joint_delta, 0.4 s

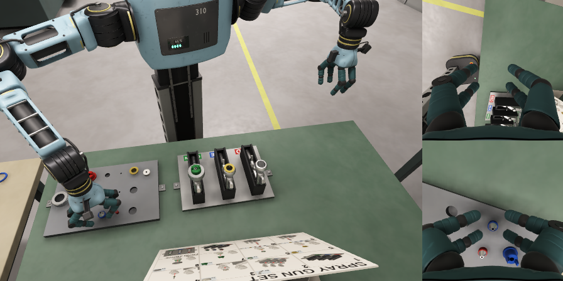R joints 91 81 -118 103 -101 53 -69, 446 -413 28, 20 2 -98, 10 -99 0, 32, tips 19 -24 110, 19 24 110, -19 25 110, -19 -24 110. L joints 61 96 -55 121 -86 90 21, 380 400 216, 9 -1 -100, 99 -9 9, 49, tips 19 33 131, 19 -33 131, -19 -33 131, -19 33 131. Torso joints 769. Base. Camera 830 -237 715, -59 26 -77, 40 92 1

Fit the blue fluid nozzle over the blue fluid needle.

R472481491477494463505489t500506497i500491496m500491496r500509496 L500500500500500500500501t500501500i500499500m500499500r500500500 B500500500
